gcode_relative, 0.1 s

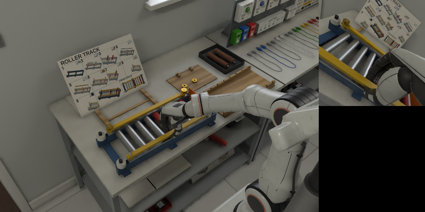R 552 7 94, 0 1 -100, 100 2 0, 18, tips 22 46 176, 34 86 177, 8 85 177, -15 61 80, -31 59 73. Base. Camera -122 564 1106, 58 -42 -70, -59 -81 0

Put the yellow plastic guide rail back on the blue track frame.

G91 G1 X0.0 Y0.0 Z0.0 A0.0 B0.0 C0.0 S20.1
M100 (thumb) 0.0 -0.9 -0.9
M100 (index) 0.0 2.5 0.1
M100 (middle) 0.5 1.4 0.1
